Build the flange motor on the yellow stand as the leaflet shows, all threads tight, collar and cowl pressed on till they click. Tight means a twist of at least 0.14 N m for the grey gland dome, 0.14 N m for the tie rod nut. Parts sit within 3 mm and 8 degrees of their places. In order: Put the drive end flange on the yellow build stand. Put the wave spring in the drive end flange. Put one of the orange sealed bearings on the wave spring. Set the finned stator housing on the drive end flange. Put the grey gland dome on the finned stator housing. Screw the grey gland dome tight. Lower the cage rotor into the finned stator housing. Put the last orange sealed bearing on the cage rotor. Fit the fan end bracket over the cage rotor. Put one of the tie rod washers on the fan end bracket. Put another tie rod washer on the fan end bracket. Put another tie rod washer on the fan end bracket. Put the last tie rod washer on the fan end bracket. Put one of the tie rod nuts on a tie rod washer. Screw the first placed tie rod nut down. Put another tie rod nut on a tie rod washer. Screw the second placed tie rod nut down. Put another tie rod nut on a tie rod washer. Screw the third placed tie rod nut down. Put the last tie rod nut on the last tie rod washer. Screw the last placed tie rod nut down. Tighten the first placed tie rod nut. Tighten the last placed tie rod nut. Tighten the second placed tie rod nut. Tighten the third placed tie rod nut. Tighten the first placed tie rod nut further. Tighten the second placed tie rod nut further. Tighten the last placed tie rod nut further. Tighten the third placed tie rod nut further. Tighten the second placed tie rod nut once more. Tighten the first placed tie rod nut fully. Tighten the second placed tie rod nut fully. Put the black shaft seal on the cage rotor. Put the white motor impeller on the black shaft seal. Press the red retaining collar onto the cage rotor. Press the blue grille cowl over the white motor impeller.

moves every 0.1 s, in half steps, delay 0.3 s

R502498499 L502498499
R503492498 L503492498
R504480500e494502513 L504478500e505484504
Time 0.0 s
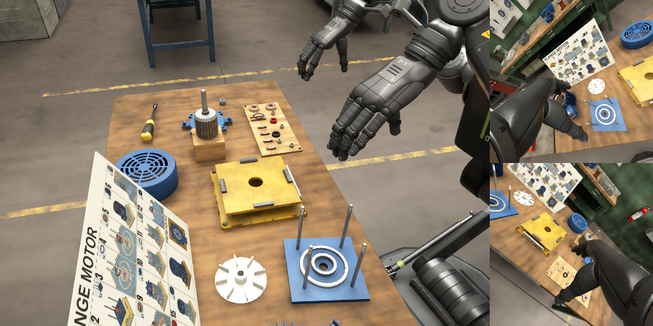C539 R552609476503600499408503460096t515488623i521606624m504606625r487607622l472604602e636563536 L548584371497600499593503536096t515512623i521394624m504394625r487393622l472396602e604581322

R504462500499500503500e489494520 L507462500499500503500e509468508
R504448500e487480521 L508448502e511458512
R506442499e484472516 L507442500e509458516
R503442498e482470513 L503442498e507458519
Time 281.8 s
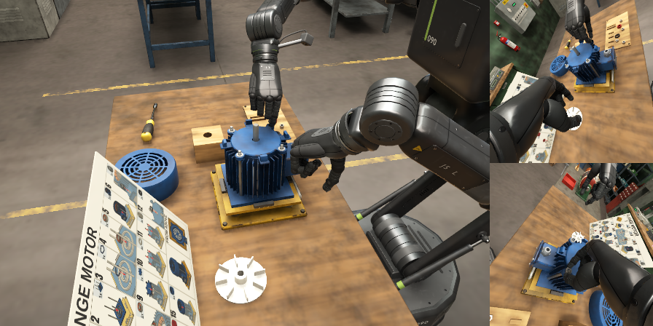C539 R516625442502600503506503400003t515533624i516559625m507544567r490542559l478540554e542566538 L532611376497600502572504431022t515479624i515428625m506456574r490460566l479461559e614600346

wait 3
R500500500
hold
R498498501
hold
hold
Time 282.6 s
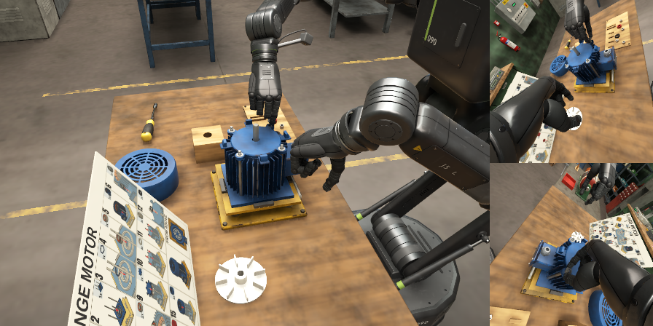C539 R515625442502600503506503400003t515533624i516559625m507544567r490542559l478540554e542566538 L532611376497600502572504431022t515479624i515428625m506456574r490460566l479461559e614600346

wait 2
Rt500502500i500498499
Rt499500500i500499500
Rt500499500i500501500
Rt500499500i500502500
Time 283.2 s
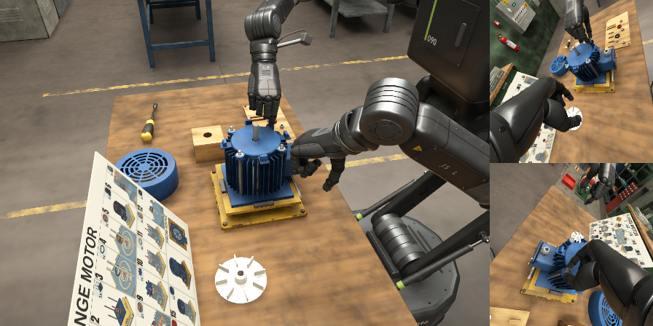C539 R515625442502600503506503400003t515533624i516559625m507544567r490542559l478540554e542566538 L532611376497600502572504431022t515479624i515428625m506456574r490460566l479461559e614600346

Rt501498500i500503500
Rt501497500i500503500
Rt500498500i499504500m500500501r500500501l500500501
Rm500500502r500499503l500500502
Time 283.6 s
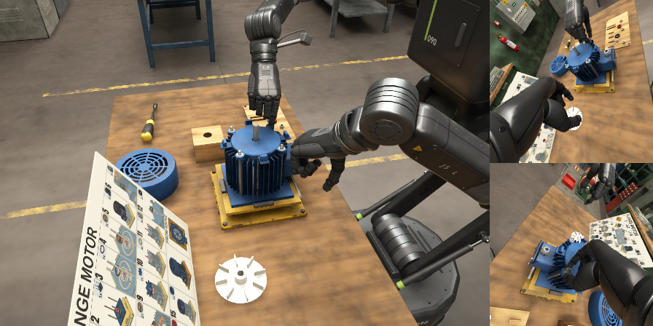C539 R515625442502600503506503400006t515531624i516561625m507544567r490542559l478540554e542566538 L532611376497600502572504431022t515479624i515428625m506456574r490460566l479461559e614600346

Rm499501504r500498503
Rm499501504r500498503l500500502
Rr500499503
Rm500500502l500500502
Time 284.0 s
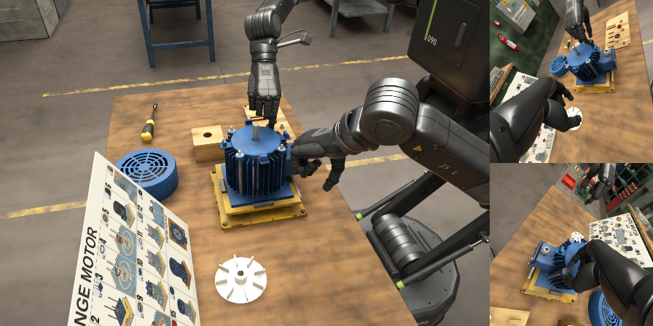C539 R515625442502600503506503400010t515529624i515565625m507544568r490541561l478540555e542566538 L532611376497600502572504431022t515479624i515428625m506456574r490460566l479461559e614600346

Rt500499500m500500502
Rr500501501
Rm500500502r500501501l501500501
hold
Rr500500501
Rm500499501l500499501
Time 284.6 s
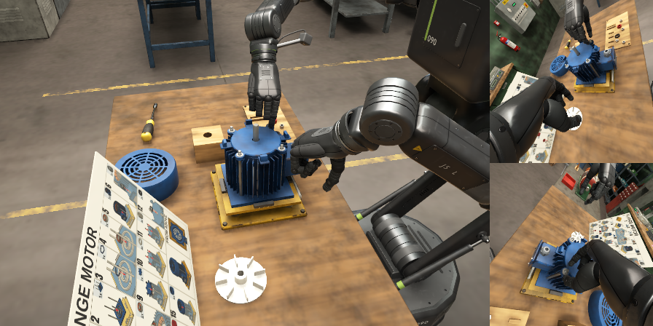C539 R515625442502600503506503400012t515528624i515565625m506544574r490540566l479540559e542566538 L532611376497600502572504431022t515479624i515428625m506456574r490460566l479461559e614600346

hold
R506490506500502500500
R510476513500508500500
R515472526500516500500e508468534
R521484541500526500500e514462548
R532498560500538500500i500501500
R543502575500552500500
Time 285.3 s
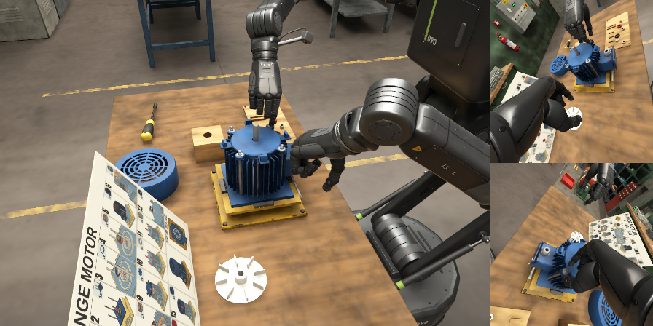C539 R515623443503600503504503400011t515528624i515565625m506543574r490540566l478539559e542565539 L532611376497600502572504431022t515479624i515428625m506456574r490460566l479461559e614600346

R555510591500560500500e538472586
R560510600500566500500e543500595
R556516597499566498500e543518586
R544520581499558498500
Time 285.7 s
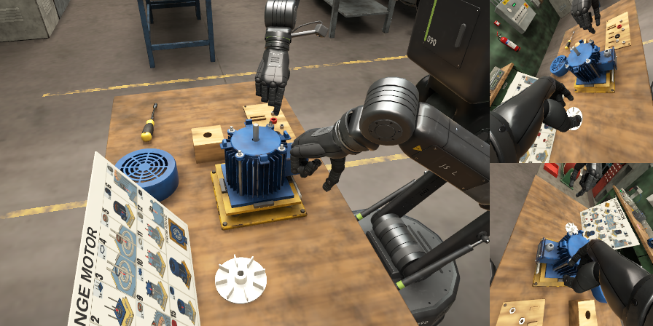C539 R522622456503600502473503404012t515528624i515566625m506543574r490540566l478539559e549555557 L532611376497600502572504431022t515479624i515428625m506456574r490460566l479461559e614601346

R532538560500544500500
R520558535500528500500
R513580518502514499500
R507590505
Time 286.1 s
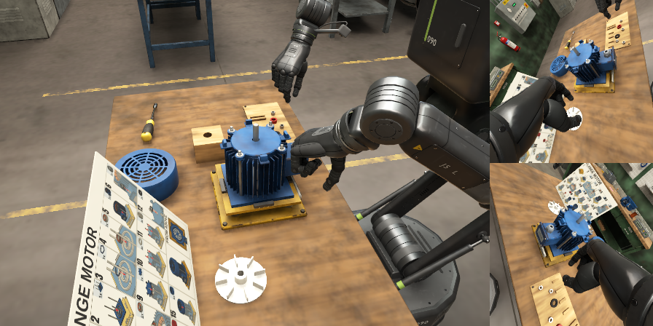C539 R532625473504600500439502421012t515528624i515566625m506543574r490540566l478539559e555558569 L532611377497600502572504431022t515479624i515428625m506456574r490460566l479461559e614601346

R504592500e489550485
R503590498e490548483
R503582498
R502564499
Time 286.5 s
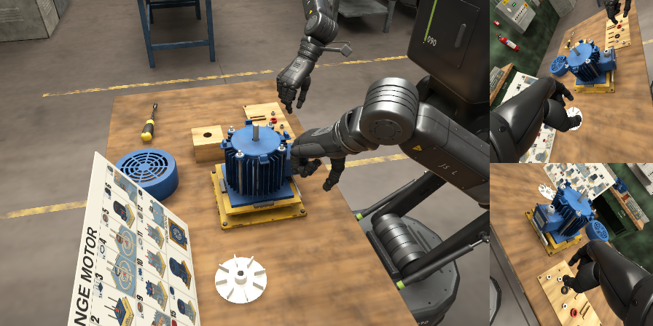C539 R534640478504600500429503430012t515528624i515566625m506543574r490540566l478539559e556568571 L532611377497600502572504431022t515479624i515428625m506456574r490460566l479461559e614601346

R501544502
R501518502
hold
hold
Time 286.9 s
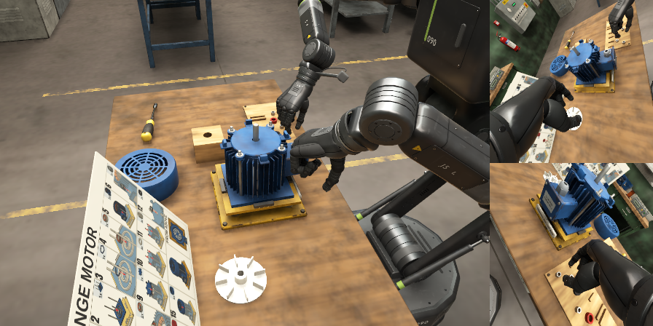C539 R534658477504600500429503430012t515528624i515566625m506543574r490540566l478539559e554579568 L532611377497600502572504431022t515479624i515428625m506456574r490460566l479461559e614601346

R503498501
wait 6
R500498500
hold
hold
hold
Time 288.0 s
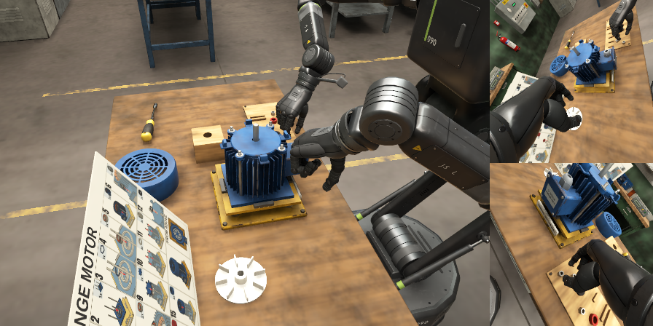C539 R535659477504600500429503430012t515528624i515566625m506543574r490540566l478539559e554579568 L532611377497600502572504431022t515479624i515428625m506456574r490460566l479461559e614601346

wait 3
R501514502500502500500
R498528501
R499538503500502500500
R498536504
R499530503e501516497
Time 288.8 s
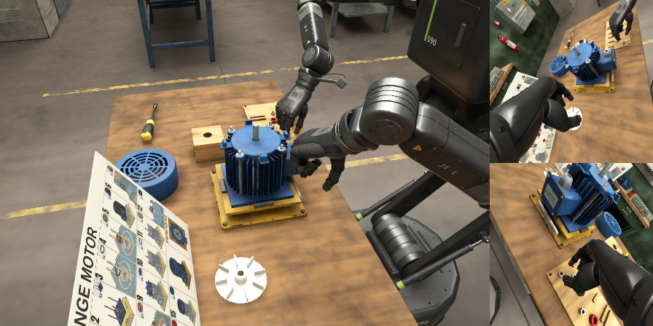C539 R534661477504600500429503430012t515528624i515566625m506543574r490540566l478539559e554581567 L532611377497600502572504431022t515479624i515428625m506456574r490460566l479461559e614601346

R500520500e499510494
R503512501e500506496
Re500504500
R501498502
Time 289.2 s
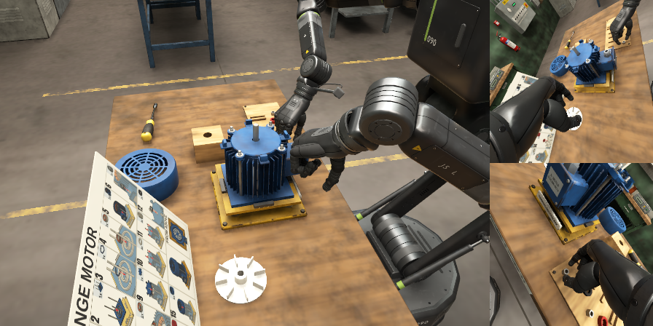C539 R534668477504600500428503430012t515528624i515566625m506543574r490540566l478539559e555585566 L532611377497600502572504431022t515479624i515428625m506456574r490460566l479461559e614601346

Rt500502500i500497500
Rt500504500i500495500
Ri500495500
Rt500503500i501494500
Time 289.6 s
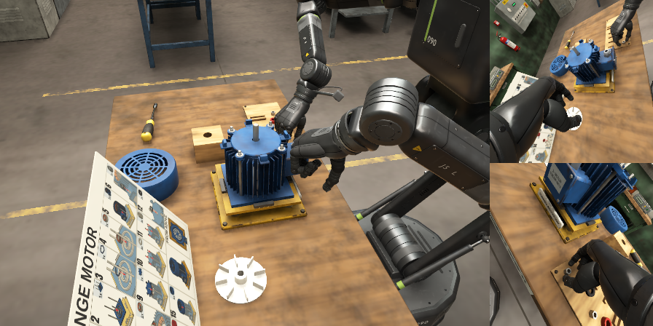C539 R534670477504600500428503431012t515528624i515566625m506543574r490540566l478539559e554585566 L532611377497600502572504431022t515479624i515428625m506456574r490460566l479461559e614601346

Rt500503500i501494500
hold
Rt500503500
Rt500502499i500495498
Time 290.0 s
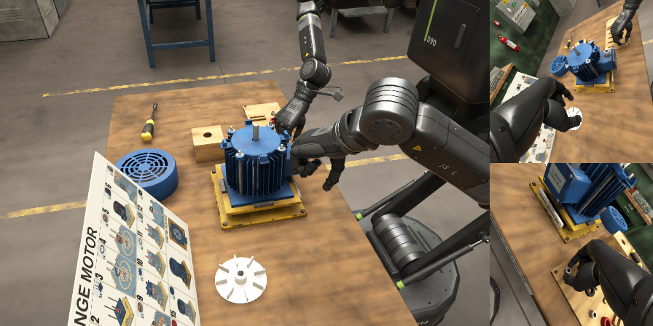C539 R534669477504600500428503431005t515532624i515561626m506543574r490540566l478539559e554585566 L532611377497600502572504431022t515479624i515428625m506456574r490460566l479461559e614601346

Rt500506498i501491497m500500498r500501498l501500498
Rt501511497i502488496m500500497r500500497
Rm500500497l501501497
Rm500500497r500500497
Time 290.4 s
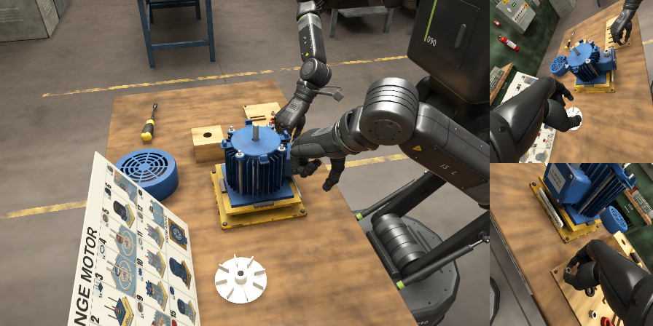C539 R534669477504600500428503431003t515532624i516557626m506543574r490540566l478539559e554585566 L532611377497600502572504431022t515479624i515428625m506456574r490460566l479461559e614601346

Rm500500497r500500497l501500498
Rm500500497r500500497l500500498
hold
Rm500500497r500500497l500500498
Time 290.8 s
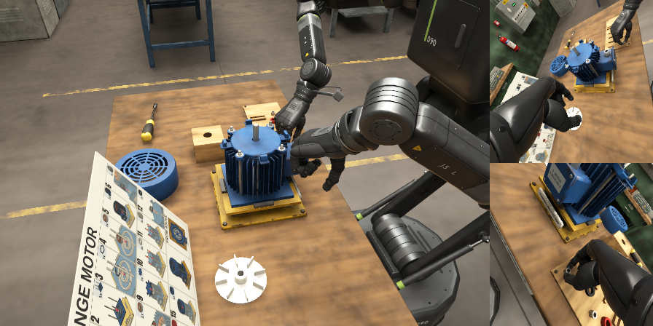C539 R534670477504600500428503431002t515533624i516556625m506543571r490540563l479540556e554585566 L532611377497600502572504431022t515479624i515428625m506456574r490460566l479461559e614601346

hold
R501496502t502511496m500500497r500501497l500501498
R504478502
R504452502m500500497l500501498
R501414502t501511497m500501498r499501499e499446514
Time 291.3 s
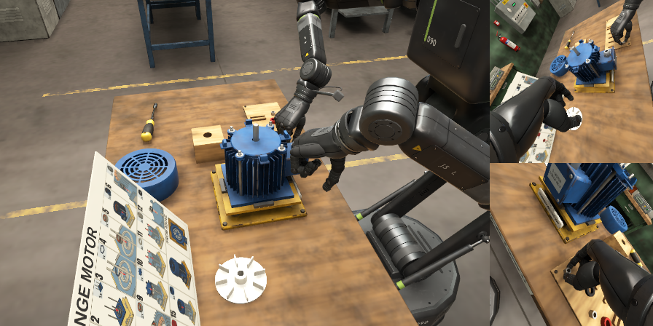C539 R534669477504600500428503431002t515533624i516556626m506544567r491540559l479540554e554585566 L532611377497600502572504431022t515479624i515428625m506456574r490460566l479461559e614601346

R498384501e500426516
R497364495e500416512
R493366483m500501499r500502499l500501500e497420502
R478370462500496500500e486418476
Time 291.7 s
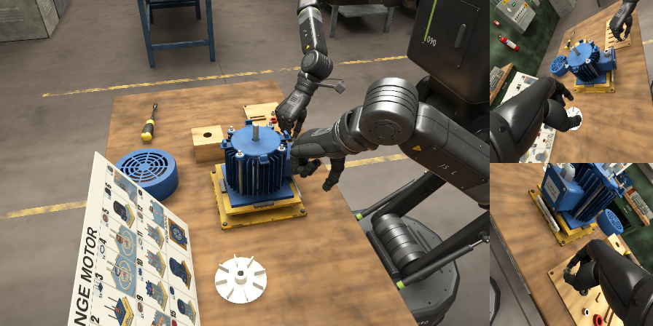C539 R534661477504600500428503431002t515534624i516557626m507544564r490541557l478541551e554580568 L532611377497600502572504431022t515479624i515428625m506456574r490460566l479461559e614601346

R465382439500494500500
R449406419500490500500
R437426402500488500500
R432446394500488500500
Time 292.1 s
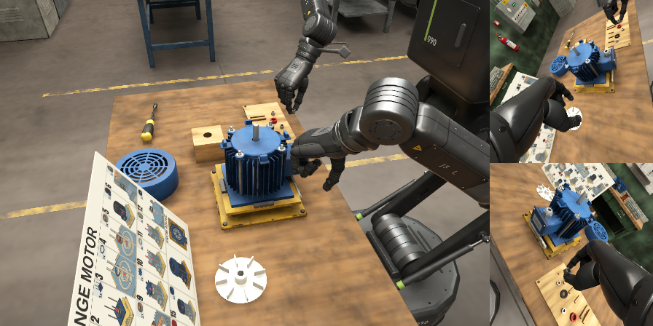C539 R530631472503600500429502429002t515534624i516557626m507545563r490543556l478542551e552560565 L532611377497600502572504431022t515479624i515428625m506456574r490460566l479461559e614601346

R434456393500488500500e469476393
R433458388498486501500
R434456390498486501500
R439464399498488501500
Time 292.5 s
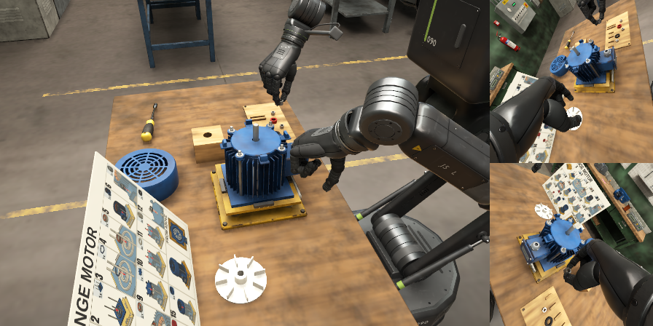C539 R519618455504600501434503425002t515534624i516557626m507545563r490543556l478542551e547554551 L532611376497600502572504431022t515479624i515428625m506456574r490460566l479461559e614601346

R441472409498490501500
R445486421499492503500
R453500430499492503500
R463530443498492501500
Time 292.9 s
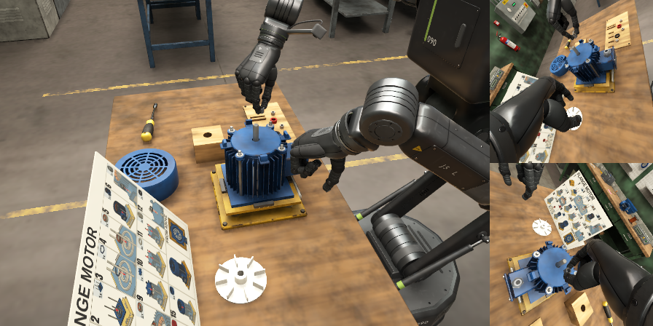C539 R505609429504600501443503418002t515534624i516557626m507545563r490543556l478542551e542554522 L532611376497600502572504431022t515479624i515428625m506456574r490460566l479461559e614601346

R474558459
R485566478499498503500e505538460
R497554495
R502530503
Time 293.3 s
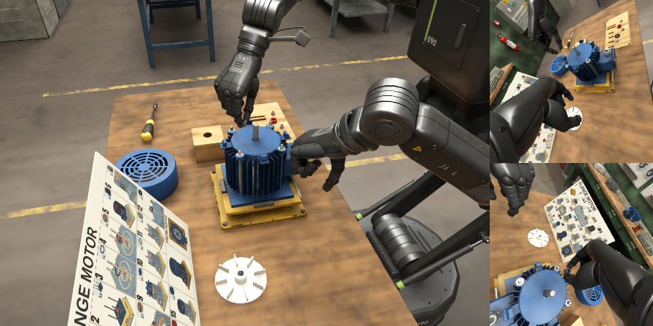C539 R496612415505600501448504415002t515534624i516557626m507545563r490543556l478542551e543561506 L532611376497600502572504431022t515479624i515428625m506456574r490460566l479461559e614601346

hold
hold
hold
hold
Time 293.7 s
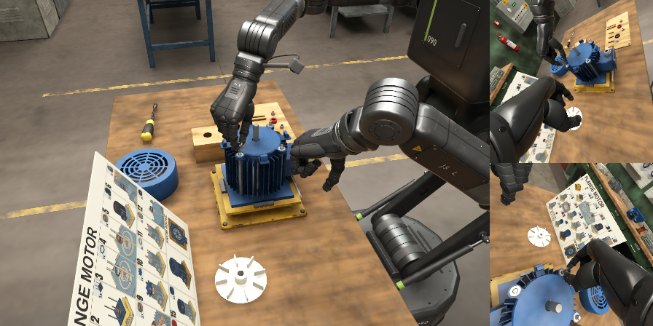C539 R495621413504600501448503415002t515534624i516557626m507545563r490543556l478542551e543565504 L532611377497600502572504431022t515479624i515428625m506456574r490460566l479461559e614600346

hold
R500498504
hold
hold
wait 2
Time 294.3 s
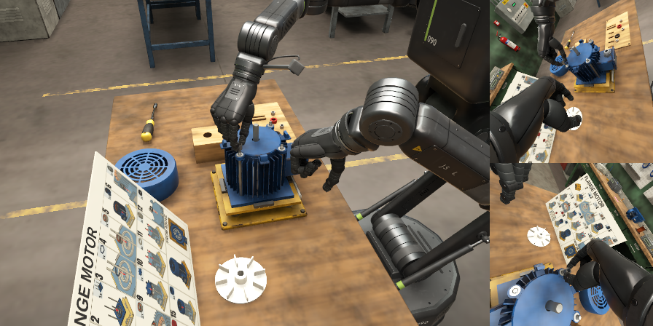C539 R495621413503600501448503415002t515534624i516557626m507545563r490543556l478542551e543565504 L532611376497600502572504431022t515479624i515428625m506456574r490460566l479461559e614600346

hold
hold
R504502502
R503508501
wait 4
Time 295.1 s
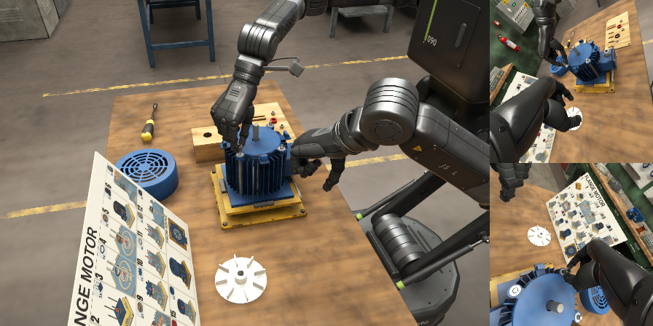C539 R495623413503600501448503415002t515534624i516557626m507545563r490543556l478542551e543565504 L532611376497600502572504431022t515479624i515428625m506456574r490460566l479461559e614600346

hold
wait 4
R502500503
hold
hold
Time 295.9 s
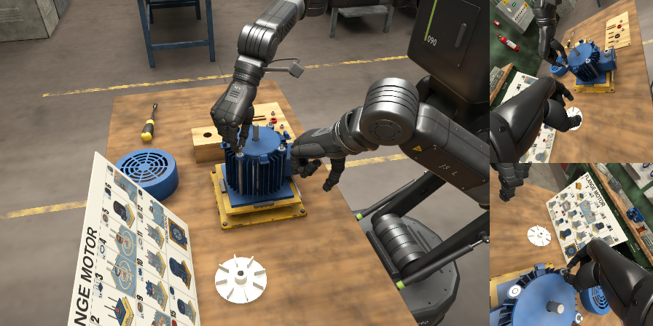C539 R495623413503600501448503415002t515534624i516557626m507545563r490543556l478542551e543565504 L532611376497600502572504431022t515479624i515428625m506456574r490460566l479461559e614600346

hold
R503496501
Rt503511497
R503498501
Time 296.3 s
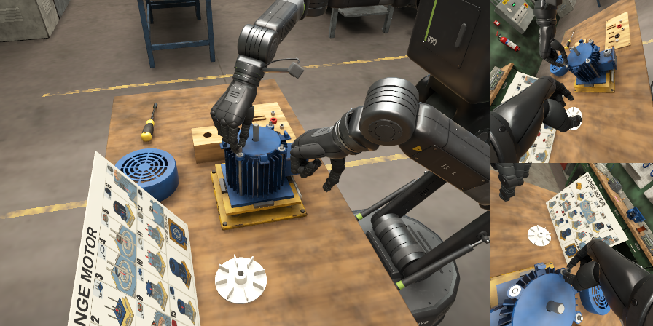C539 R495623413503600501448503415002t515534624i516557626m507545563r490543556l478542551e543566504 L532611376497600502572504431022t515479624i515428625m506456574r490460566l479461559e614600346

R504500502
hold
R502498503
hold
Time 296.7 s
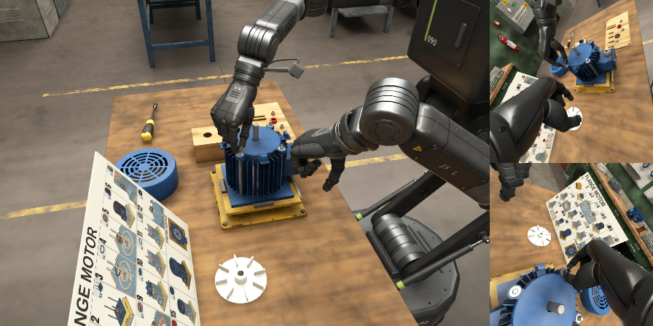C539 R495623413503600501448503415002t516534624i516557626m507545563r490543556l478542551e543566504 L532611376497600502572504431022t515479624i515428625m506456574r490460566l479461559e614600346

Rt500511497
hold
hold
hold
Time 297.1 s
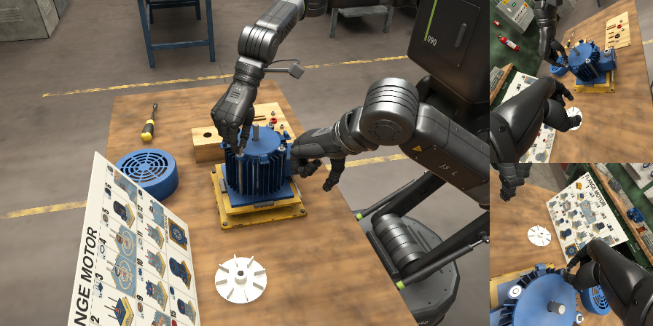C539 R495623413503600501448503415002t516534624i516557626m507545563r490543556l478542551e543566504 L532611376497600502572504431022t515479624i515428625m506456574r490460566l479461559e614600346

R502498503
R502500503
hold
R502502503
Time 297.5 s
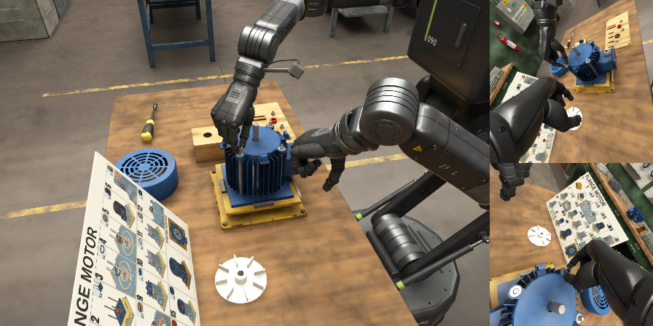C539 R495623413503600501448503415002t516534624i516557626m507545563r490543556l478542551e543566504 L532611376497600502572504431022t515479624i515428625m506456574r490460566l479461559e614600346

hold
R502502503
hold
hold
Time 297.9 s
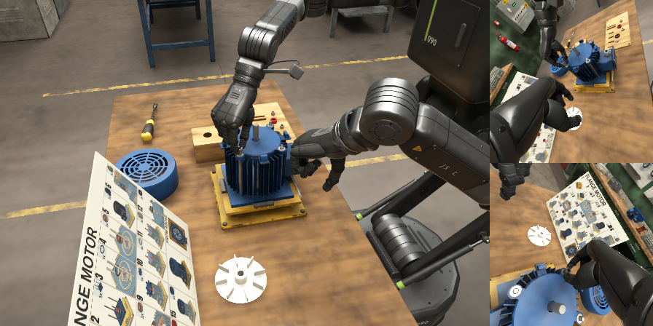C539 R495624413503600501448503415002t516534624i516557626m507545563r490543556l478542551e543566504 L532611376497600502572504431022t515479624i515428625m506456574r490460566l479461559e614600346

hold
Rt500505498i501494498
Rt499500500i500500501
Rt500499500i500501500
Rt500498500i500501499
Rt500498500i500502499
Rt500497500
Rt500497500i499506500m500499504r500498503l501498502
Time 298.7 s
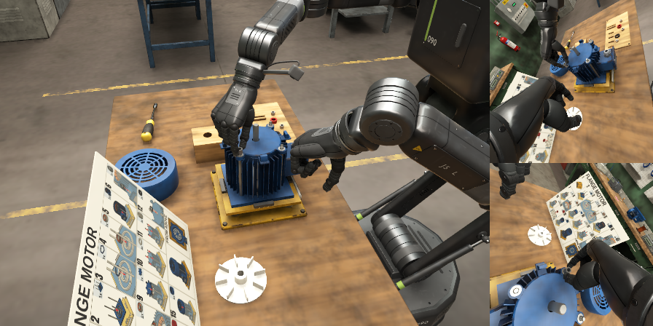C539 R495624413503600501448503415005t515533624i516559626m507545563r490543556l478542551e543566504 L532611376497600502572504431022t515479624i515428625m506456574r490460566l479461559e614600346

Rt500498500i499504500r500497504l500499503
Rm500499507r500498506l501498506
Rm500500505
R504500502t500501500i500499499m500501504l500500503
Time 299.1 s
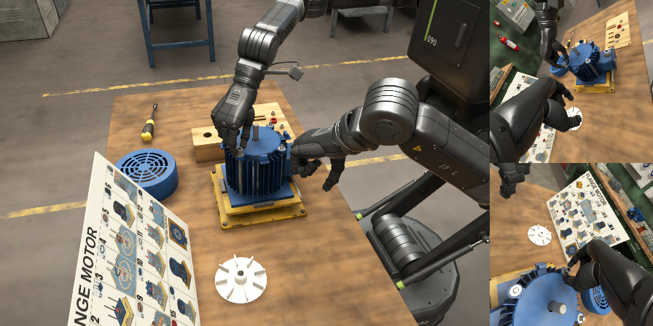C539 R495624413503600501448503415009t515530624i516563626m507545565r490542558l478541552e543566504 L532611376497600502572504431022t515479624i515428625m506456574r490460566l479461559e614600346

R507502505m500500502r500500502l500500502
R508502507i500499500m500500502r500500502l500500502
Rr500500502
R504498502m499500502r500500502
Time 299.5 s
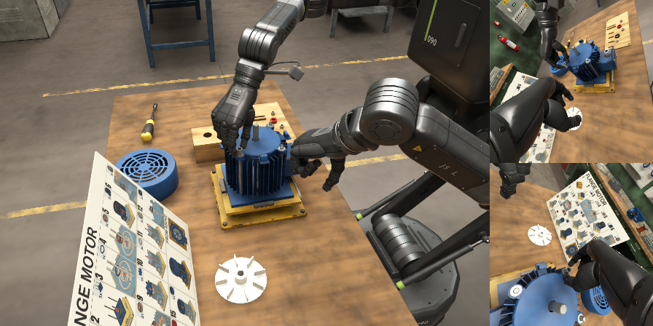C539 R495625413503600501448503415009t515530624i515564625m507545571r490541563l478540557e543566504 L532611376497600502572504431022t515479624i515428625m506456574r490460566l479461559e614600346

hold
hold
Rm500500501
R503498501
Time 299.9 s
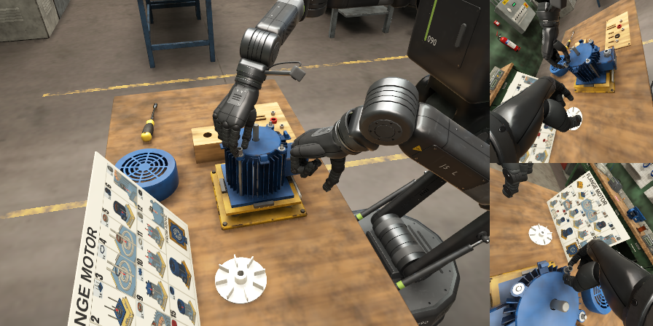C539 R496625414503600501448503415008t515530624i515564626m506544573r490540565l478540559e543566505 L532611376497600502572504431022t515479624i515428625m506456574r490460566l479461559e614600346

R511496496
R519496493
R524496505
R521498520
R507498519
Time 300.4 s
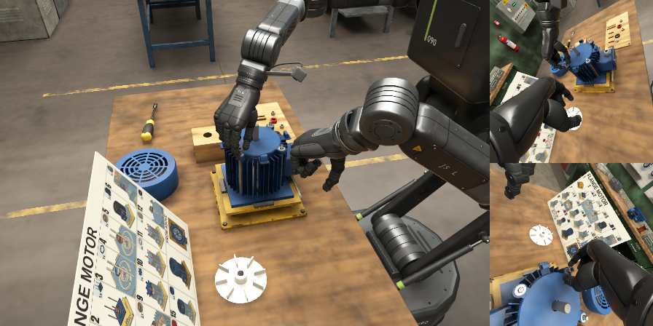C539 R497625413504600501448503415008t515530624i515564626m506544574r490540566l478540559e543566505 L532611376497600502572504431022t515479624i515428625m506456574r490460566l479461559e614600346

R488498511499500498500
R480498509
R479498516
R480498525i499499499
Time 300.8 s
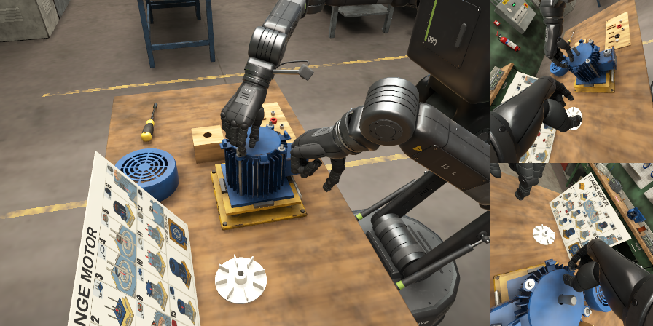C539 R500625414503600501448502415009t515530624i516564626m506544574r490540566l478540559e542565508 L532611376497600502572504431022t515479624i515428625m506456574r490460566l479461559e614600346

R476498530
R464498505i499494498
R462498471i500490498
R487498461i500496500
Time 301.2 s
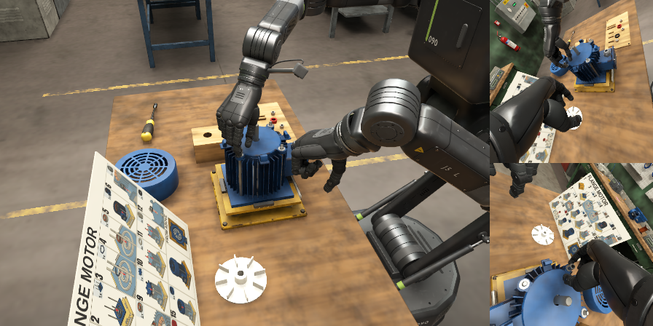C539 R496625416504600501448502414012t515530624i515571626m506544574r490540566l478540559e542567509 L532611376497600503572504431022t515479624i515428625m506456574r490460566l479461559e614600346

R513500479i500500501e505512481
R521498492
R521498492i500501500
R519496485
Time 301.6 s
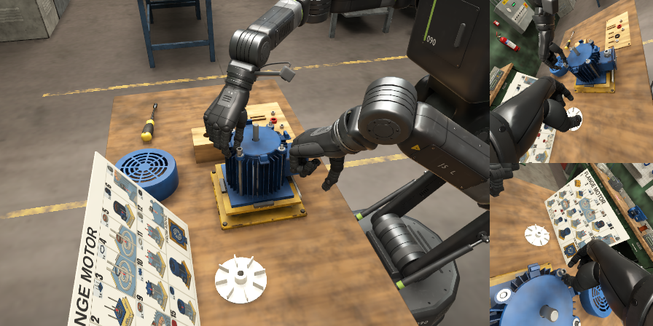C539 R491625412504600501448503415008t514530624i515562625m506544574r490540566l478540559e544569500 L532611377497600502572504430022t515479624i515428625m506456574r490460566l479461559e614600346

R518496483t506502500
R528496509t507505500
R536494539
R518496543t502504499
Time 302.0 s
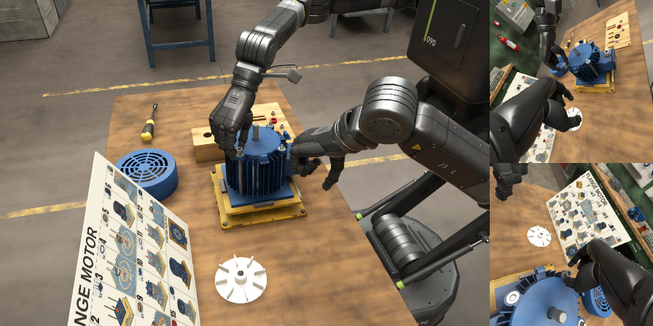C539 R495625410504600501448503415014t512525625i515563625m506544574r490540566l478540559e544569500 L532611377497600502572504430022t515479624i515428625m506456574r490460566l479461559e614601346

R495498524t499500500
R482500513t498499500
R479500516
R480500525i499498500
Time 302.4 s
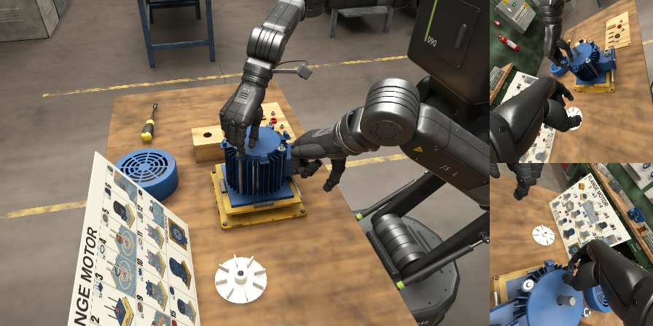C539 R499625414504600500448502414008t517531624i516565626m506544574r490540566l478540559e542568508 L532611376497600502572504431022t515479624i515428625m506456574r490460566l479461559e614601346

R479502528i498497499
R470502504i498492498
R469500470i500490498
R488496463i500497499
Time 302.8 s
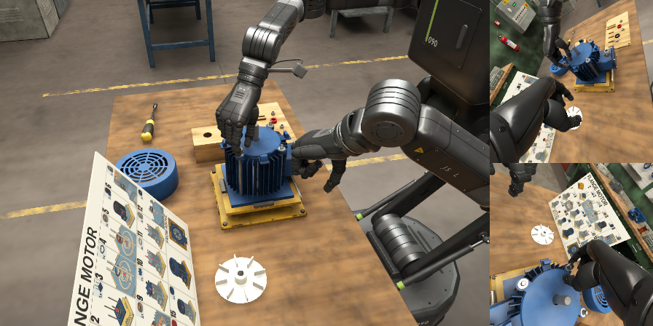C539 R497625416504600500449502414012t516531624i515571627m506544574r490540566l478540559e542569509 L532611376497600503572504431022t515479624i515428625m506456574r490460566l479461559e614601346

R513498479i500501500
R521498492
R521498492
R515498489t503503500
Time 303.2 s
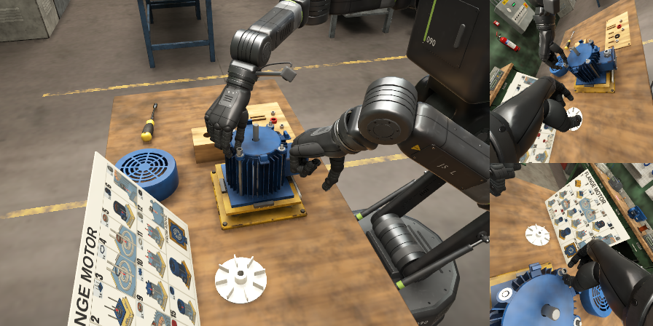C539 R492625412504600501448503415009t513529624i515562625m506544574r490540566l478540559e544570501 L532611376497600503572504431022t515479624i515428625m506456574r490460566l479461559e614601346

R515498487t503504499
R525498511t504505499e494484522
R532496539t503506499e486478556
R516494544t501502500e488488548
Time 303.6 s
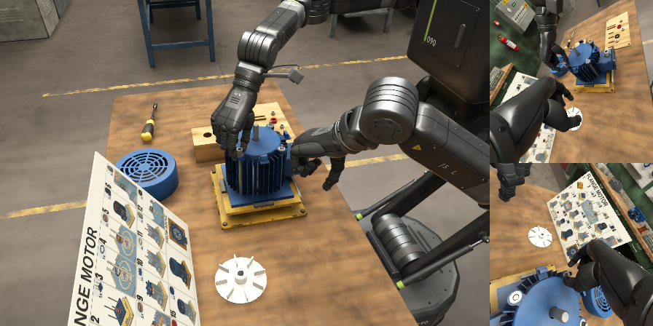C539 R496625410504600501448503415012t514526625i515563625m506544574r490540566l478540559e544570501 L532611377497600502572504431022t515479624i515428625m506456574r490460566l479461559e614601346

R496498525t499500500
R480500514
R477500516t498499500i499497500
R477498525t499499500
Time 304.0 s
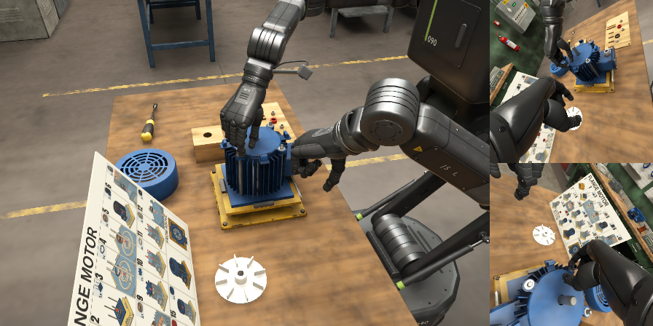C539 R500625415504600500448502414008t517532624i516566626m506544574r490540566l479540559e542567509 L532611376497600502572504431022t515479624i515428625m506456574r490460566l479461559e614601346

R475498528
R466500501i499493498
R467498463i500490498
R491494457i500497499
